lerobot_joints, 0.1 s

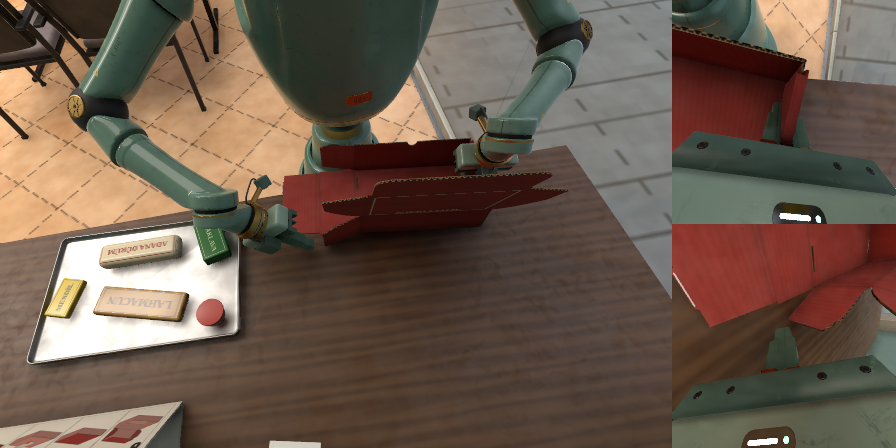R joints 17 56 -40 109 96 -56 55, 385 -199 830, 18 64 -74, 21 71 67, 0. L joints 42 37 -60 106 115 -138 95, 330 204 829, -34 10 -93, 28 96 0, 9. Torso joints 357. Base. Camera 730 -213 1482, -49 11 -86, 31 95 -5
{"right_j1.pos": 17.2, "right_j2.pos": 56.2, "right_j3.pos": -40.4, "right_j4.pos": 109.2, "right_j5.pos": 96.0, "right_j6.pos": -56.2, "right_j7.pos": 55.0, "right_grip.pos": 0, "left_j1.pos": 41.5, "left_j2.pos": 37.4, "left_j3.pos": -60.5, "left_j4.pos": 105.9, "left_j5.pos": 115.1, "left_j6.pos": -138.3, "left_j7.pos": 95.2, "left_grip.pos": 8, "t1.pos": 357.3, "forward.pos": 0.0, "left.pos": 0.0, "turn_left.pos": 0.0}

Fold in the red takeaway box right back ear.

{"right_j1.pos": 20.2, "right_j2.pos": 53.8, "right_j3.pos": -41.1, "right_j4.pos": 105.6, "right_j5.pos": 97.5, "right_j6.pos": -58.4, "right_j7.pos": 54.3, "right_grip.pos": 0, "left_j1.pos": 42.2, "left_j2.pos": 36.7, "left_j3.pos": -61.7, "left_j4.pos": 103.5, "left_j5.pos": 116.9, "left_j6.pos": -139.1, "left_j7.pos": 95.1, "left_grip.pos": 2, "t1.pos": 356.9, "forward.pos": 0.0, "left.pos": 0.0, "turn_left.pos": 0.0}
